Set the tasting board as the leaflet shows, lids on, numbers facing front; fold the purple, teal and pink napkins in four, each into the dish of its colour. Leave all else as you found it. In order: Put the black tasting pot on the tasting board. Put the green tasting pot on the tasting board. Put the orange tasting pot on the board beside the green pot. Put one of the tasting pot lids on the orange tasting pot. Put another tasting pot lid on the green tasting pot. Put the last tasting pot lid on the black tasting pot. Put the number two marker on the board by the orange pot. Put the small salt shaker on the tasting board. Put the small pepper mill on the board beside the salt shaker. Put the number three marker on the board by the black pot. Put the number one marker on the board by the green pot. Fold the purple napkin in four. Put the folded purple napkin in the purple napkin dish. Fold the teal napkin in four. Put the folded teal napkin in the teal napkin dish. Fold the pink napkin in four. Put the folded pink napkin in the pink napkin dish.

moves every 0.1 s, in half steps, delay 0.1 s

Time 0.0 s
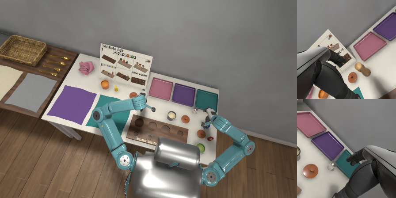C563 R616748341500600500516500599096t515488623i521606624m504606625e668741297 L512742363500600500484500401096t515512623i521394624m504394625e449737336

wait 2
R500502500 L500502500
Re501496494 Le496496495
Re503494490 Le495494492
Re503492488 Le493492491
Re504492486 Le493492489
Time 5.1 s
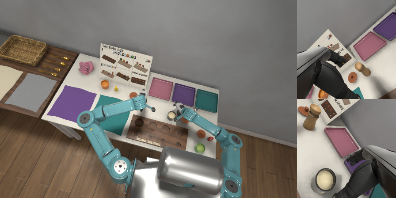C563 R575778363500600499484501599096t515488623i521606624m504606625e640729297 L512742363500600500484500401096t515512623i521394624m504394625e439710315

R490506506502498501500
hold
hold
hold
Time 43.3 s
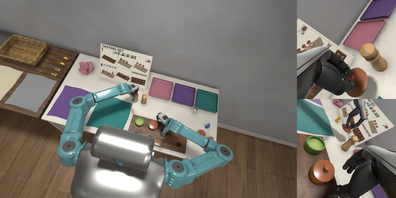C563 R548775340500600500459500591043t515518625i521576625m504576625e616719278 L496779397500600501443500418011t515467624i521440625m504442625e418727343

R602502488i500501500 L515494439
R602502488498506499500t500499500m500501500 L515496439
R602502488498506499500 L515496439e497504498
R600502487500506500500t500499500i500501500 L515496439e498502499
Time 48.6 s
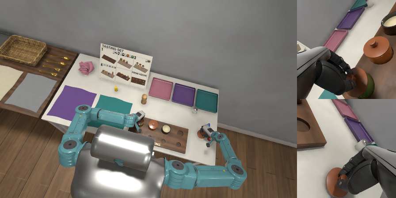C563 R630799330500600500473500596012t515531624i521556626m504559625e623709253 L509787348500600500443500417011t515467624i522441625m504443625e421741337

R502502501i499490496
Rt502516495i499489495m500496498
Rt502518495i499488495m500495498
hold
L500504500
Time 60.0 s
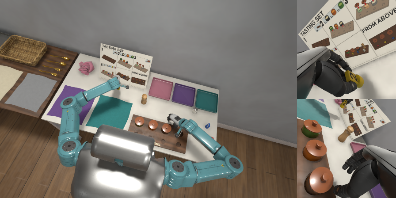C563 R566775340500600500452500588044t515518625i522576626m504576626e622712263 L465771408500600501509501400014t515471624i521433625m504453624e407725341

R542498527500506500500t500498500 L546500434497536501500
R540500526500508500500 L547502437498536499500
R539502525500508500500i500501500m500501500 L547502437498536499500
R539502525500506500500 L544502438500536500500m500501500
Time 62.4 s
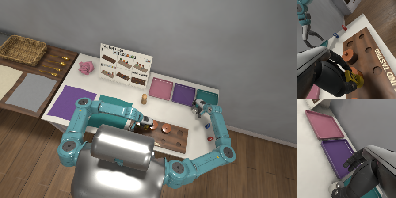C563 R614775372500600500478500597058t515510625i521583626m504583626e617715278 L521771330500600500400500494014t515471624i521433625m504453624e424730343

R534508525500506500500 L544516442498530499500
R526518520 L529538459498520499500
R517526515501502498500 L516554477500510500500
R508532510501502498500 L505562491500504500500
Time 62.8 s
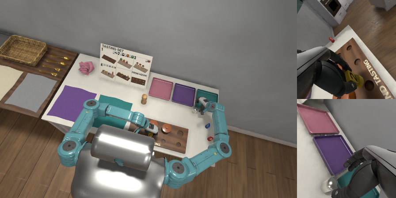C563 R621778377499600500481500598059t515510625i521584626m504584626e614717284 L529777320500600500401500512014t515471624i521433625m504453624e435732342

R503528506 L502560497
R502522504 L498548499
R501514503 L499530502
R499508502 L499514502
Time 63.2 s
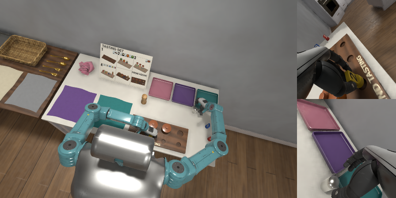C563 R622783378500600500481500598059t515510625i521584626m504584626e612720287 L529788319500600500401500514014t515471624i521433625m504453624e435738338

L500504500
R501500498
hold
hold
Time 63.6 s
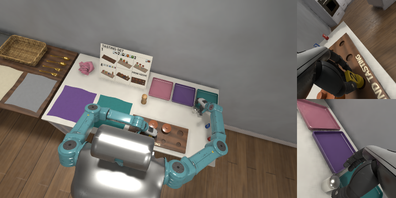C563 R622784378500600500481500598059t515510625i521584626m504584626e612721287 L529789319500600500401500513014t515471624i521433625m504453624e435739338

hold
R500506500
R500516500 L500502500
R497528501 L501506503
R497538501t500501500i500499500m500499500 L501508503
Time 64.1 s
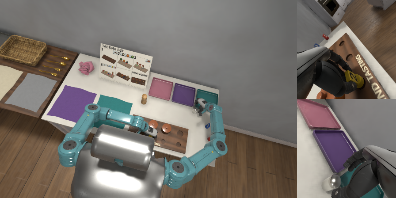C563 R622786378500600500481500598059t515510625i521584626m504584626e612721287 L529789319500600500401500513014t515471624i521433625m504453624e435739338

R497538501t500503500m500498500 L499510502
R500532500t500501500e492508509 L500512500
R500530500t500501500 L500512500
R500528500t500506499i500496499m500497499 L500510500
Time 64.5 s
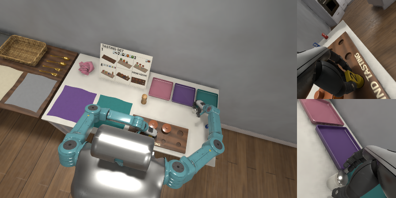C563 R621793378500600500481500598056t515511625i521583626m504582626e609724289 L529792320500600500401500513014t515471624i521433625m504453624e435740337

R498526499t500500499i500500499m500499500 L500510500
R500518500t500505500i500497500m500497500 L500508500
R500510500t500499500i499500500m501500500
Ri500499500
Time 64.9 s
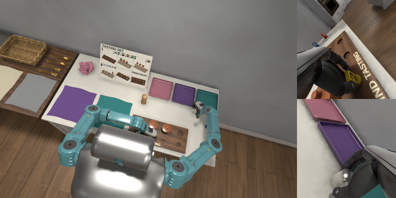C563 R621798378500600500481500598051t515515624i521581625m504580625e608727290 L529793319500600500401500513014t515471624i521433625m504453624e435740337

Rm500501500
R500500500
hold
Rt500505500i500495500m500495500 Lt501496499i500504499
Lt500501500i500501500
Ri500495500m500495500 Li500499500m500499500
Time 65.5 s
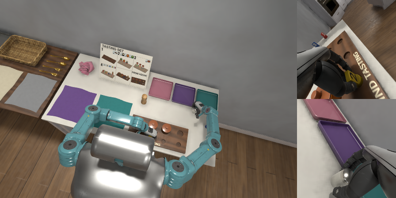C563 R621798378500600500481500598048t515516624i521578625m504578625e607727291 L529793319500600500401500513014t515472624i521433625m504453624e435740337

Rt500504500i500495500m500495500 Lt500501500i500498500m500498500
Rt500504500i500495500m500495500 Lt500502500i500497500m500497500
Ri500495500m500495500 Lt500503500i500497500m500496500
Rt500504500i500495500m500495500 Lt500508500i500492500m500486501
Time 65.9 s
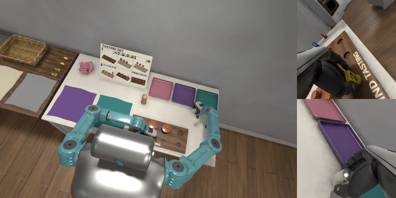C563 R621798378500600500481500598037t515520624i521572625m504572625e607727291 L529793320500600500401500513018t515474624i522431625m504451624e435740337

Rt500504500i500495500m500495500 Lt500512500i500487500m500480501
Rt500504500i500495500m500495500 Lt500512500i500487500m500478501
Rt500499500i499500500m500495500 Lt501506500i500493500
Rt500503499i500498499m500499499 Li500499500m500488500
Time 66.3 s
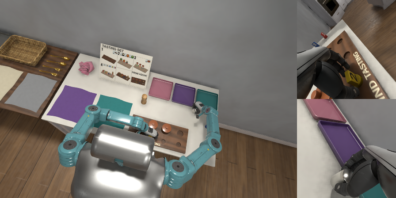C563 R621798378500600500481500598030t516523625i521567626m504567626e607727291 L529793320500600500401500513047t515486624i522418625m504429625e435740337

Rt500509498i500496499m500499499 Li500503500m500493500
Rt501513497i500493498m500499498 Li500504500
Rt500509498i500495499m500498499
Rt501509499i499494499m500496499
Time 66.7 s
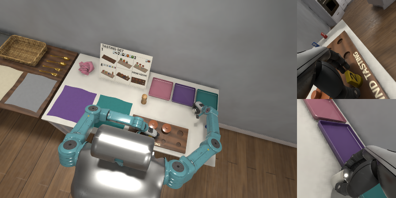C563 R621798378500600500481500598028t515524624i521567625m504568625e607727291 L529793319500600500401500513051t515486624i522420625m504421625e435740337

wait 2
Rt501510498
Ri500494498
R500498500i500493498
R500492500 L500492500
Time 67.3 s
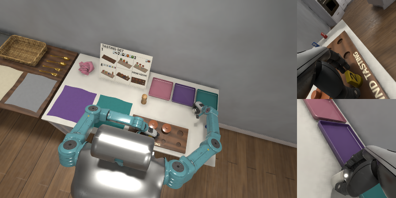C563 R621798378500600500481500598028t515524624i521567625m504567625e607727290 L529793319500600500401500513051t515486624i522421625m504421625e435740337

R500482500t501511497 L500478500e501484510
R501466498 L499458502
R498452496 L496440502
R494438487500498500500t501512497i500492498 L487422506500496500500
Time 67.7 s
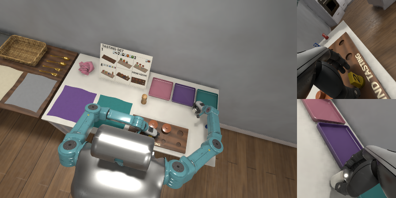C563 R621794378500600500481500598028t515524624i521567625m504567625e609725289 L529789320500600500401500513051t515486624i522421625m504421625e435738339

R485434475500494500500m501496499 L476414514500490500500t500499500
R473450451500490500500 L453436533500480500500m500501500
R463472434499486502500i499492498 L432464548500470500500t500498500i500501500
R457490423499484502500 L421484555500466500500t500496500i499503500
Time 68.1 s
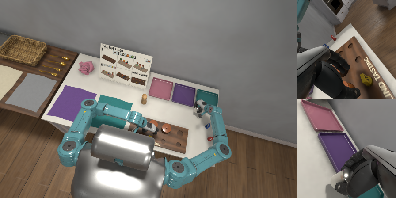C563 R618782372501600500478500597027t515525624i522567625m504567625e616718280 L524773323500600500400500506050t516486624i522421625m504421625e429731342

R455496422499482502500 L421492555500464500500t500499500i500502500m500502500
R454502421499482502500 L423496556499464502500t500497500i500502500m500501500
R455502422499482502500 L423496556499464502500t499500500m500502500
R455500422499482502500 L423494556500464500500e425484481
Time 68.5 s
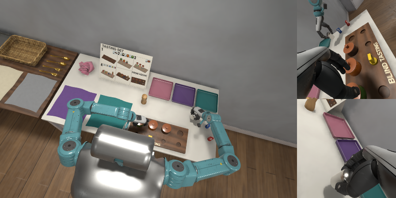C563 R609781356501600500466500594027t515525624i521567625m505567625e621714265 L507771335500600500402500480046t516483624i521423625m504422625e411730341

R455500422499482502500 L424494555502464501500e428482481
R455500422499484502500 L424494555502464501500e433482476
R455502422499484502500 L424494555500464500500m500499500
R455502422500482500500 L423494556500462500500t500496500i500503500m500501500
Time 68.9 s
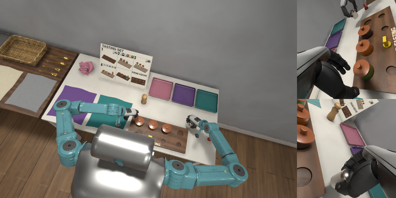C563 R600781339500600500455500589027t515525624i521567625m505567625e623707253 L491770347500600500411500455045t515483624i521424625m504424625e396727336

R455500422500482500500 L424494555499464502500t500498500i500502500
R455500422499482502500 L422496554499464502500t500497500i500502500
R455502422499482502500 L420496557500464500500t500499500m500501500
R457506423499484502500 L419494559502464501500t501500500m500501500
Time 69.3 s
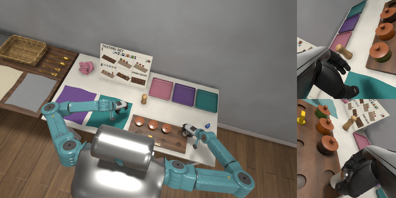C563 R591781323500600500444500583027t515525624i521567625m505567625e623699243 L474768358500600500426500433041t515481624i521426625m504424625e384723329

R460512430499486502500e493480468 L421494558502466501500t500501500
R472528453499490502500 L433496554500470500500
R485540477500494500500 L447500546500478500500
R496540491 L464500534500484500500
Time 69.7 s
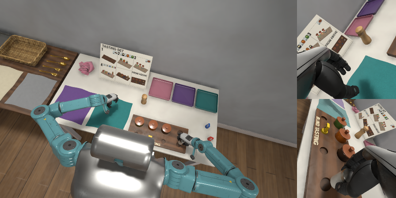C563 R583784309500600501436499577027t515525624i521567625m505567625e621695238 L458767370500600500444500417041t515481624i521426625m504425625e376720323

R498528499 L479500520
R500514500 L490500508502496501500
L496500502
hold
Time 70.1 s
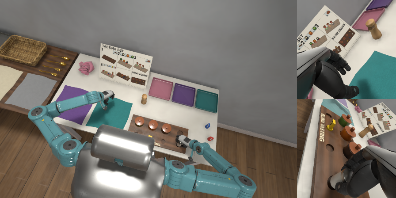C563 R582790308500600500435500576027t515525624i521567625m505567625e622697240 L452767375500600500451500413041t515481624i521426625m504425625e374719322

hold
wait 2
Rt502512498m500495498
hold
hold
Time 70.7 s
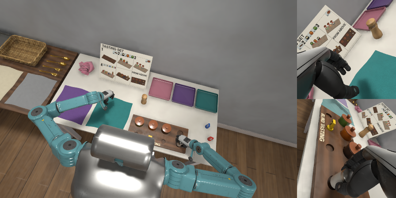C563 R582790308500600500435500576027t516525624i521567625m504567625e622697240 L452767375500600501451500413041t515481624i521426625m504425625e374719322

R498504499
R498508499
R497512501
R499512502
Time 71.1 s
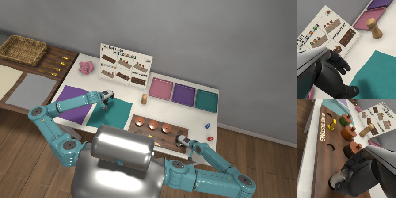C563 R582791308500600500435500576027t516524624i521567625m504567625e622698240 L452767375500600501451501413041t515481624i521426625m504425625e374719322

R500512500
R500510500
R500510500
R500510500
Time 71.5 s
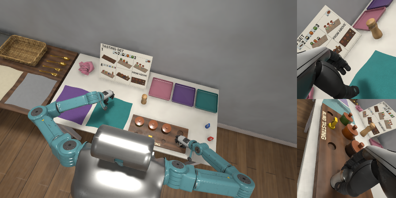C563 R582794308500600500435500576027t517524624i521566625m504567625e622699242 L452767375500600501451501413041t515481624i521426625m504425625e374719322

hold
hold
hold
Rt500506498i500496499m500498499
Rt500499500i500499500m500499500
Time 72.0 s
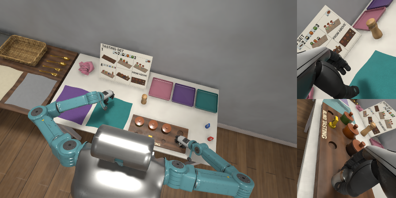C563 R582795308500600500435500576027t517524624i521566625m504567625e622700242 L452767375500600501451501413041t515481624i521426625m504425625e374719322

Ri500501500m500501500
Rt500499500i500502500m500502500
Rt500499500i500503500m500503500
Rt500498500i500503500m500503500
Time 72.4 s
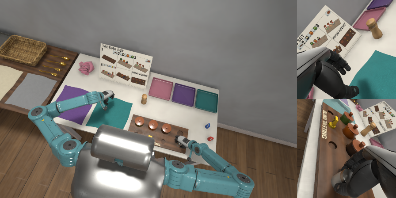C563 R582795308500600500435500576031t516522625i521568625m504568625e622700242 L452767375500600501451501413041t515481624i521426625m504425625e374719322

Rt500493500i500509500m500509500
Rt499490500i500512500m500512500
hold
hold
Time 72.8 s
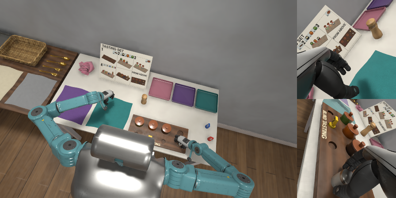C563 R582795308500600500435500576049t516515625i521578625m504578625e622700242 L452767375500600501451501413041t515481624i521426625m504425625e374719322

hold
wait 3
R500492500
R500478500
R500458500
